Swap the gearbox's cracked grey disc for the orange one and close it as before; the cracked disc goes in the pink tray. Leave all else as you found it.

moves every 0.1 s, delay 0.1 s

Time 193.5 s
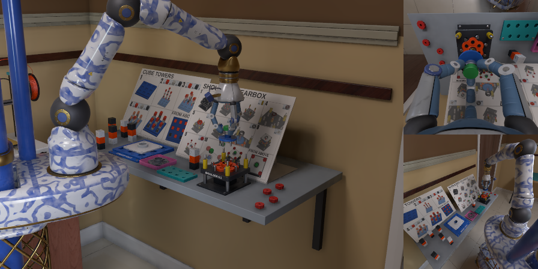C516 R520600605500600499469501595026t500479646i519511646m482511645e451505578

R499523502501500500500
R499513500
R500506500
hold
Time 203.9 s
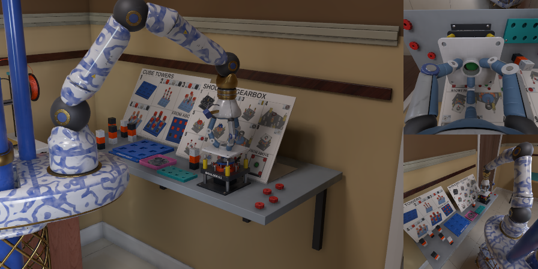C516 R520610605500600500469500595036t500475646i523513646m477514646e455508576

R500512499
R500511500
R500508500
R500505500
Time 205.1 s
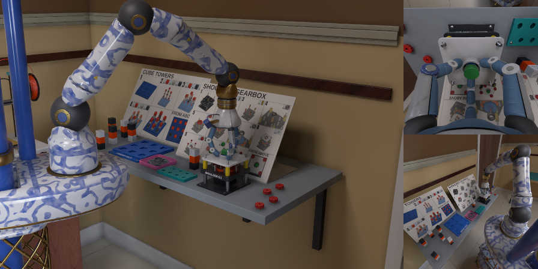C516 R520616605500600500469500595040t500473646i525514646m476515646e457510576

Rt500497500i502501500m498501500
Rt500492500i506503500m494503500
Rt500491500i507504500m494503500
Ri508504501
Rt500498500i506504501m496502501
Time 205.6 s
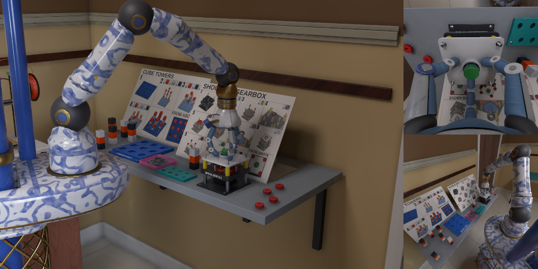C516 R520616605500600500469500595052t500465646i530517646m471517646e457510576

R500495500500501500500t500501500i505503501
R500487500500503500500m500500501
R503479498500514500500t500504500i495497500m504497500
R509474494500531500500t500504500i490494500
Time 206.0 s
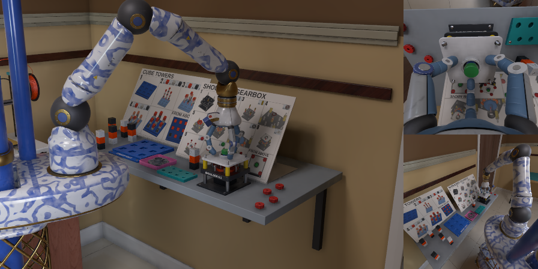C516 R520612605500600500473500596058t500465646i535520647m469518647e455508577

R517476490500544500500t500504500m505497500
R525482485500549500500t500504500i495497500m505497500
R529491482500551500500t500501500i498499499m503498499
R531498481500552500500t500506499i494496498m507496498
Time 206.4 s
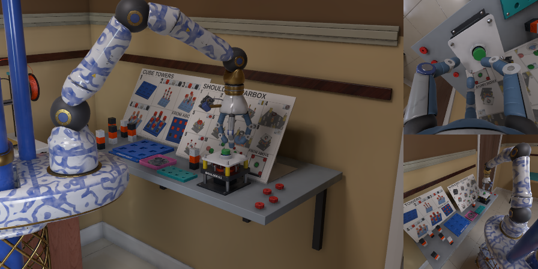C516 R529603600500600500537500593043t500470646i525515647m474515647e458510579

R530505481500551500500t500501500i499499500m501499500
R529512482500552499500t500504499i495497498m506497498
R527518483500552499500t500499501i502501501m498501501
R524523485500551499500
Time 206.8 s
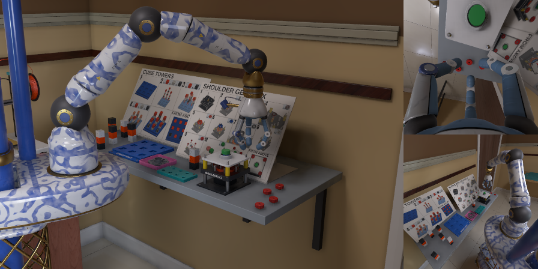C516 R542607593499600500591501541035t500473646i522512645m479512646e467518581

R521527488500552499500t500499501
R516531490499552499500
R512533493499551499500
R508534495500549499500
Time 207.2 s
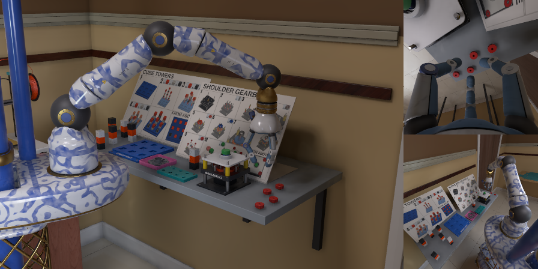C516 R550619588499600500594501466039t500472647i524514646m476513647e475528585

R505530497500543499500
R502522498500531499500
R501514499500520499500
R500508500500511499500
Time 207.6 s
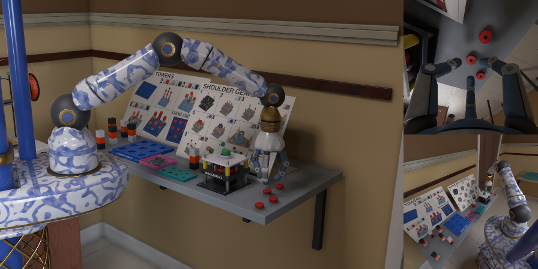C516 R552630586499600500561500421039t500472647i524514647m476514647e478533588

R500503500500506500500
R500501500500502500500
hold
hold
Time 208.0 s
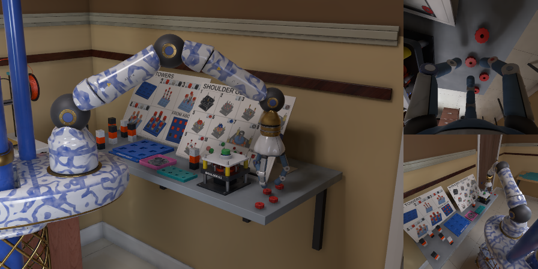C516 R552632586500600500555500416039t500472647i524514647m476514647e479533588

hold
R499507500
R499514500t500503500i498499500m502499500
R500515500t500504499i496498499m504498499
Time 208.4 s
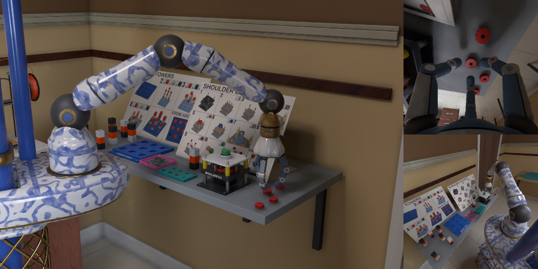C516 R552635587500600500555500417039t500472647i524514647m476513647e479535588

R500511500t500502500i498499500m502499500
R500507500t500505500i496498500m504498500
R500505500m503498500
Rt500505500i496498500m504498500
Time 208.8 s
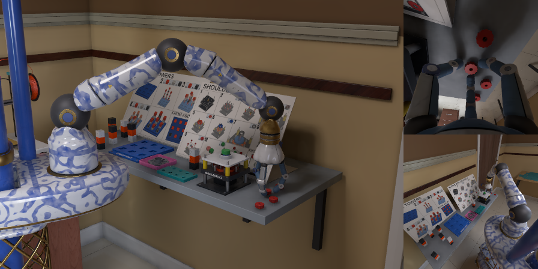C516 R552638587500600500555500417029t500478647i520512646m480511646e480536588

Rt500505500i496498500m504498500
Ri496498500m504498500
Rt500502499i498499499m502499499
Rt500506497i492495496m508495496
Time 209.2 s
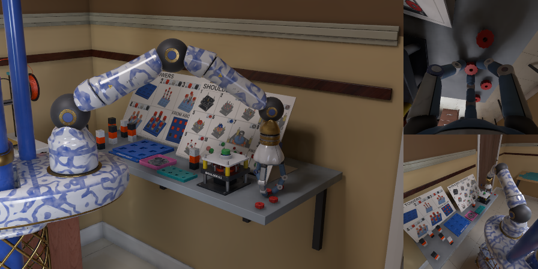C516 R552638587500600500555500417024t500481647i518510647m483510647e480536588

R499499500t500511494i486492492m514492492
R499496500t500512494i484491491m515491491
R500486500i485492492m514491492
R500474499
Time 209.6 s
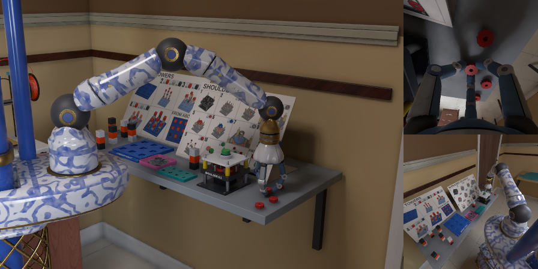C516 R552636587500600500555500417020t500482646i517509646m484509645e480535588

R500459499
R499451501500496500500
R497459503500477500500
R495473505500457500500
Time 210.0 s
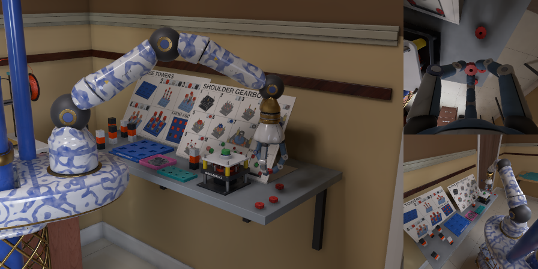C516 R551618587501600500566500425020t500482646i517509646m484509645e474527587

R493482508499447501500
R490485512499445501500
R488488514500445501500e490488489
R487490514500445500500
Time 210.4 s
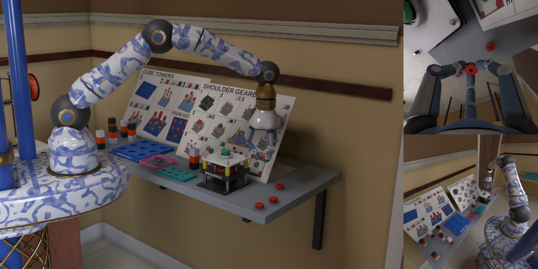C516 R547612592500600500600500496020t500482646i517509646m484509645e470522584

R486492514500445500500
R486493516500444501500
R486494516500444501500
R486495515500444501500
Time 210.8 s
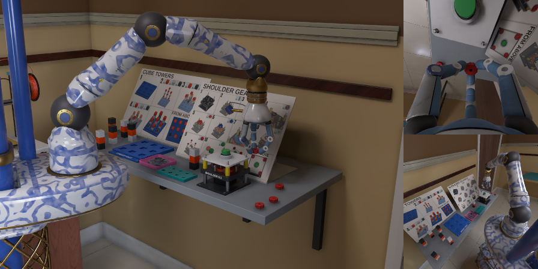C516 R541609598501600500570500571020t500482646i517509646m484509645e466517581

R485495515500445501500
R485496516500445500500
R485497516500445500500
R485498516499445501500
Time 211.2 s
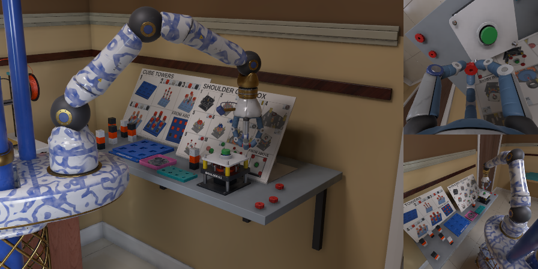C516 R534607605501600500496500600020t500482646i517509646m484509645e463514578

R486498517499444501500
R486498517500445501500
R485499516500445501500
R485500516500445500500
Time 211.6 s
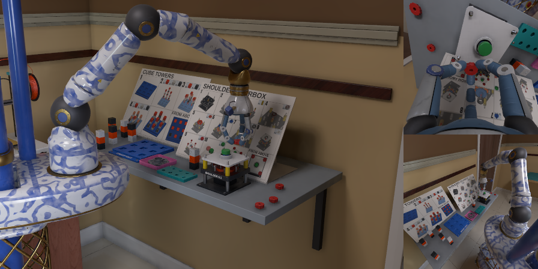C516 R528606612500600500424500565020t500482646i517509646m484509645e461513576

R485501516501444500500
R485502516500444501500e502503489
R486504515500446501500
R488506514500451500500
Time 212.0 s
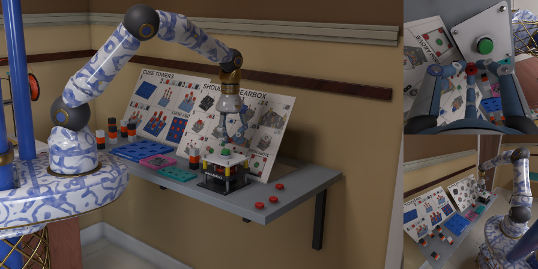C516 R522607618500600500401500488020t500482646i517509646m484509645e462514572

R491506510500462500500
R496506505501475500500
R499506502501487500500
R499505500
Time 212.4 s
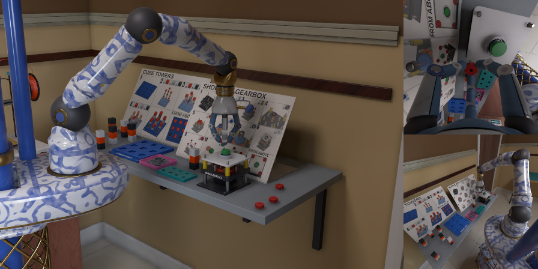C516 R519610621500600500414500449020t500482646i517509646m484509645e463515570

hold
hold
hold
R500504501
R500508502
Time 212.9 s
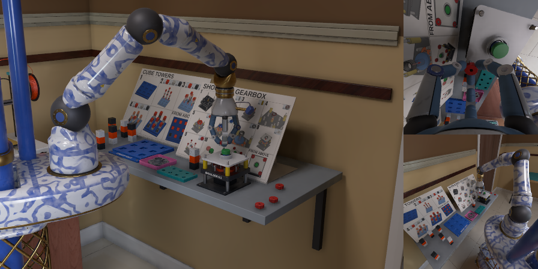C516 R519611621500600501414501449020t500482646i517509646m484509645e464516570

R500510502499500500500
R500508501
R500506500
R500504500
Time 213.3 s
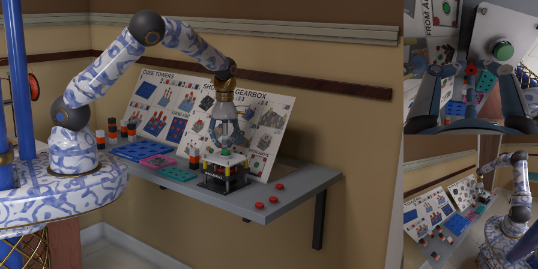C516 R519614622500600500414500449020t500482646i517509646m484509645e465517571

R500502499
hold
hold
R500502499500522500500
R500502499500545500500
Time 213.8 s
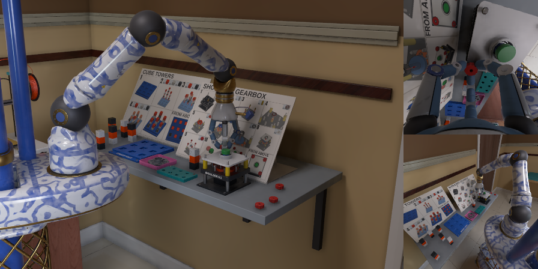C516 R519615622500600500413500452020t500482646i516509645m484509645e465516572

R500502499500555500500
R501502499501556500500
R500501499500556500500
R500501499500556500500
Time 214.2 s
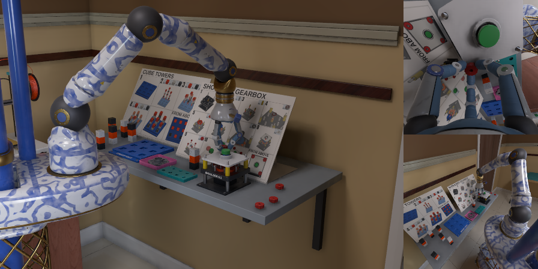C516 R519615622500600500404500528020t500483645i517509645m484510645e462513578

R500501499500556500500
R500501499500555500500i485494492m512490493
R501501500500556500500
R501501500500556500500
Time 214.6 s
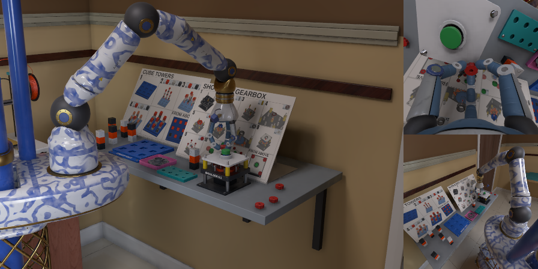C516 R519615621500600500455500589020t500483645i517509645m484510645e459511584

R501501500500556500500
R501501500500556500500
R501501500500555500500
R501501500500555500500
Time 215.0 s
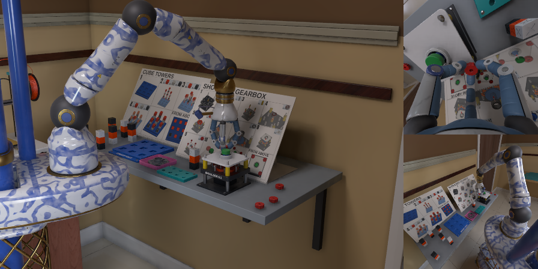C516 R519615621500600500535500594020t500482645i517509645m484509645e457510589

R501500500500556499500
R501500500500556499500
R501500500501556500500
R501500500501556500500
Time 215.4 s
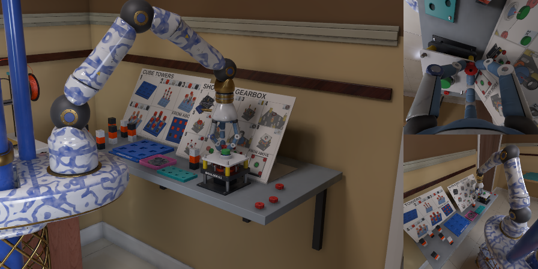C516 R519615621500600500592500539020t500482646i517509645m484509645e455509595

R501500500500556499500
R501500500500555499500
R501500499500556500500
R501500499500556500500
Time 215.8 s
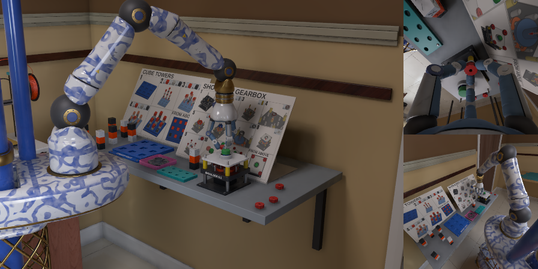C516 R519615621500600500592500460020t500482646i516509645m484509645e453509600

R501500499500556500500
R501500499500555499500
R501500499500555499500
R501500499500556500500
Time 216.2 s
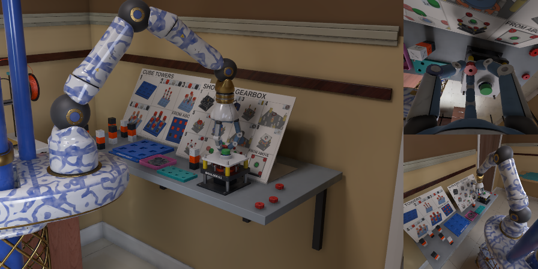C516 R519615621500600500533500406020t500482646i516509645m484508645e452510605

R501500499500556500500i486494494m513492493
R501500499500555500500
R500500500500555500500e497502510
R500500500500555500500
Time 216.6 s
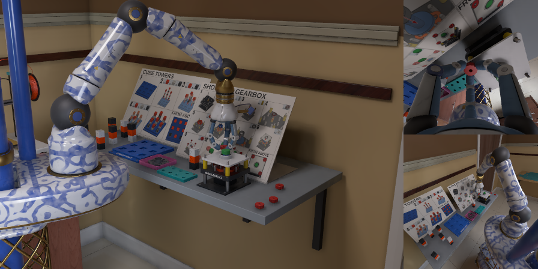C516 R519615621500600500453500412020t500482646i516509645m483508645e450511610

R500500499500555500500
R500500499499552500500t500509496i490495495m511494495
R500500500499537500500t500503499i496498499m504498499
R500500500500516500500t500499500i501500500m499500500e497505512
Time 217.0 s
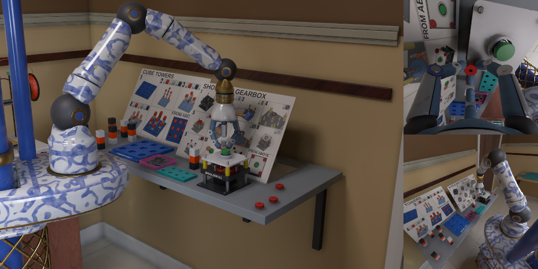C516 R519615621500600500405500470021t500482646i516509645m483509646e449512615

R500500499500485500500t500498500i501501500m499500500
R500500500500459500500t500498500i501501500m498500500
R501500500500446500500t500498500i502501500m498501500
R500500500500444500500t500495500i504502500m497503500
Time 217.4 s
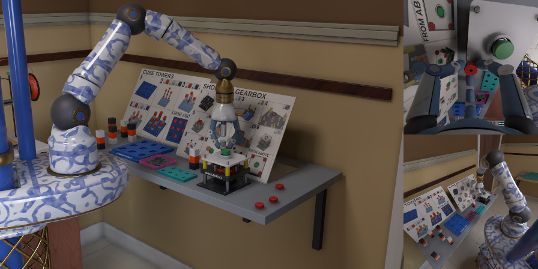C516 R519615621500600500419500442025t500479646i517511646m481509646e449512613

R500499500500444500500t500495500i505502500m496504500
R500499500500444500500t500496500m497503500
R500499500500445500500t500498501i503501501
R500500500500445500500
